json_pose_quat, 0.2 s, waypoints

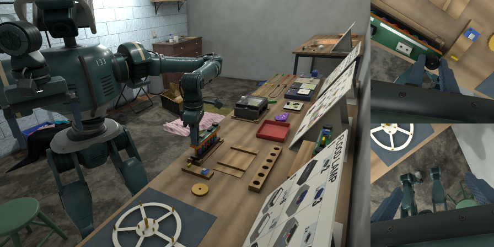R 379 -161 1082, 0 0 -100, 0 -100 0, 110. L 361 264 895, 0 0 -100, 61 -79 0, 24. Base. Camera 969 -195 1328, -74 51 -44, 59 80 -6
{"right": {"position": [0.379, -0.161, 1.082], "rotation": [0.000, -1.000, 0.000, 0.000], "gripper": 0.110}, "left": {"position": [0.361, 0.264, 0.895], "rotation": [0.000, -0.947, -0.321, -0.002], "gripper": 0.024}, "base": [0.000, 0.000, 0.000]}

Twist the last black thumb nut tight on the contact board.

{"left": {"position": [0.360, 0.264, 0.895], "rotation": [-0.001, -0.986, 0.165, 0.001], "gripper": 0.000}}
